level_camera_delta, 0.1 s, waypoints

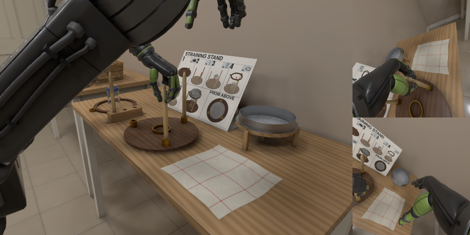R 76 -1 561, 0 100 0, 82 0 58, 96, tips 15 -12 123, 21 106 124, 4 106 125, -13 107 122, -28 104 102. L -37 213 687, 2 100 -1, -96 3 26, 9, tips 15 -33 124, 24 -56 125, 6 -58 125, -10 -43 56, -22 -42 51. Base. Camera 395, 0 38 93, 100 1 0

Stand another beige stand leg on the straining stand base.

R500500500500500500500 L500502500500500500491t500496499i500502499m501503498r500501502l501501500
